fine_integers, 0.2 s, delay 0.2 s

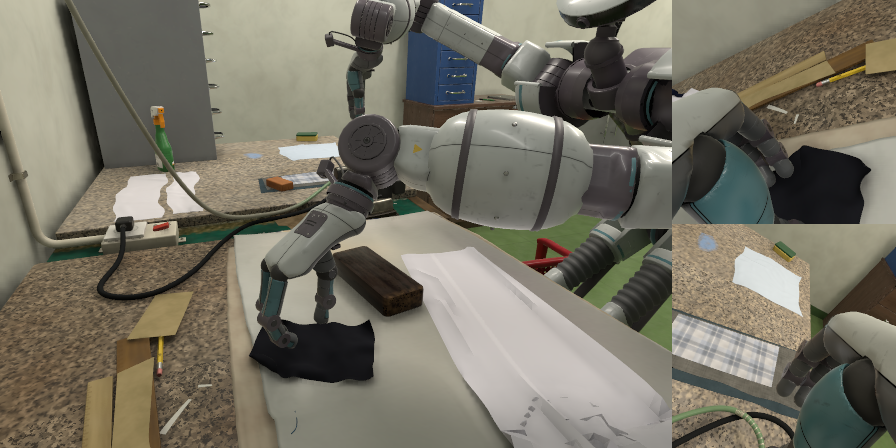R 646 -307 233, -1 1 -100, -23 -97 -1, 52, tips 22 21 153, 30 94 154, 6 94 154. L 953 324 48, 1 2 -100, -91 -42 -2, 44, tips 21 -24 153, 30 -88 155, 6 -89 154. Camera 1053 833 402, -27 -89 -37, -96 29 -2
64615,-30652,23259,-31134,3619,118,5244,2162,2143,15342,2976,9413,15445,572,9441,15432,95265,32380,4844,-26278,16800,88,4407,2137,-2399,15322,2976,-8788,15456,624,-8903,15443

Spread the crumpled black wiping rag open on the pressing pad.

64612,-30648,23257,-31130,3621,120,5275,2168,2114,15338,2940,9473,15515,565,9506,15431,95393,32244,3329,-26268,16743,76,4133,2142,-2699,15318,2976,-8866,15452,524,-8891,15442
